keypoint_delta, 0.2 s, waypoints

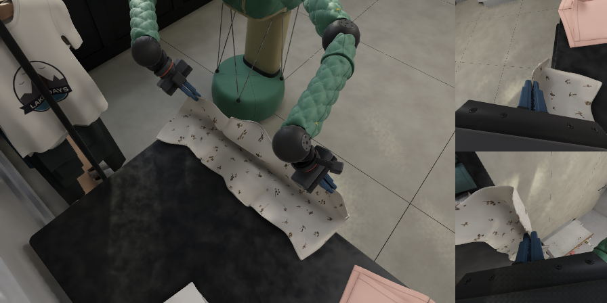R -95 735 702, 65 75 -13, 61 -42 67, 3. L 289 724 363, 64 76 -15, -63 39 -67, 3. Camera 1680, 1 84 55, 100 -2 0

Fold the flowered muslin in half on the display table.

R500501499503498504498501498 L500501500503498502497501496
